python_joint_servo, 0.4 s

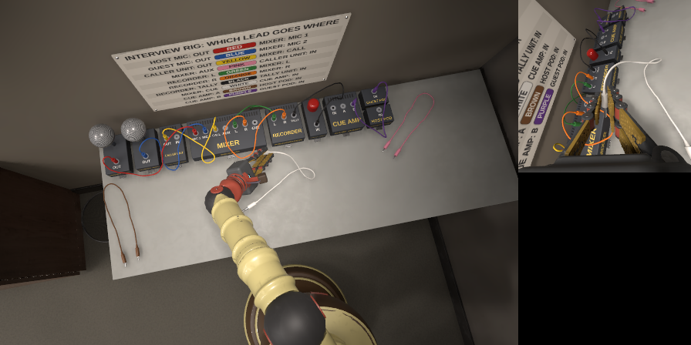R joints -40 0 68 70 -74 48 -14, 632 241 146, 68 -37 -63, -72 -45 -52, 12. Torso joints 200. Base. Camera 327 219 1294, 21 3 -98, 11 -99 -1
arm.servo_j([-0.693, -0.004, 1.189, 1.215, -1.288, 0.846, -0.246])
arm.gripper.move(0.012)
torso.move(0.200)
base.move(0.000, 0.000, 0.000)

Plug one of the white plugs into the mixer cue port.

arm.servo_j([-0.713, 0.008, 1.257, 1.185, -1.592, 0.890, -0.234])
arm.gripper.move(0.000)
